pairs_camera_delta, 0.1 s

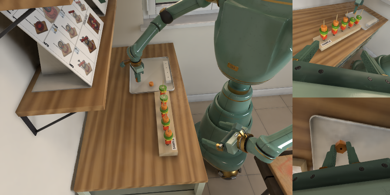R -55 -123 1383, 6 69 72, -43 -63 64, 27. L 279 144 875, -58 -13 81, 73 -52 44, 110. Camera 1719, -6 -69 -72

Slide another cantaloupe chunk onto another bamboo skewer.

R: position x=+5 y=-12 z=-33 rotation rx=+0.2 ry=+2.1 rz=+2.1 grip=-1 | L: position x=+0 y=+0 z=+0
